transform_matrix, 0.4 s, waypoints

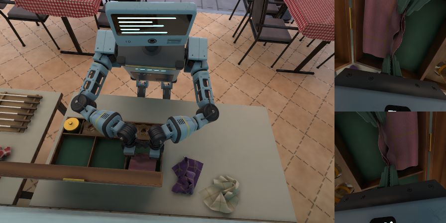R 582 -66 63, 20 6 -98, 98 -2 20, 3. L 587 44 62, 21 -7 -98, -98 1 -21, 3. Base. Camera 856 70 1022, -50 3 -86, -4 100 6
right matrix: 0.002 0.979 0.202 0.582 0.998 -0.016 0.065 -0.066 0.066 0.201 -0.977 0.063; gripper: 0.003
left matrix: -0.027 -0.978 0.208 0.587 -0.998 0.013 -0.068 0.044 0.064 -0.209 -0.976 0.062; gripper: 0.003
base: 0.000 0.000 0.000

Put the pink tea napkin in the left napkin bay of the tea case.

right matrix: 0.006 0.989 0.147 0.563 0.998 -0.016 0.066 -0.066 0.068 0.147 -0.987 0.049; gripper: 0.006
left matrix: -0.023 -0.989 0.148 0.565 -0.997 0.013 -0.074 0.044 0.071 -0.149 -0.986 0.048; gripper: 0.005
